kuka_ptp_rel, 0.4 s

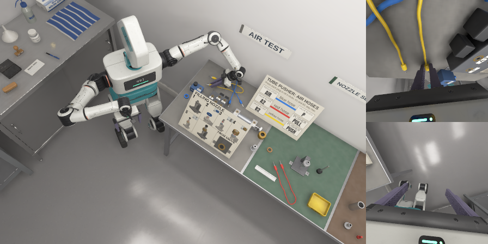R joints 114 45 -87 122 -65 98 -101, 336 -161 1060, 0 0 -100, 0 -100 0, 128. L joints -8 109 -37 79 -40 88 21, 198 538 886, -36 -50 -79, 81 -58 0, 14. Torso joints 349. Base. Camera 1068 -292 2592, -36 26 -90, 44 89 8

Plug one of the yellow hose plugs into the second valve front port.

R: PTP_REL {A1 0.00, A2 -0.13, A3 -0.02, A4 -0.07, A5 0.00, A6 0.00, A7 0.05}
L: PTP_REL {A1 6.57, A2 10.03, A3 -2.50, A4 1.67, A5 0.82, A6 3.81, A7 -4.76}
L: GRIP(0.2)
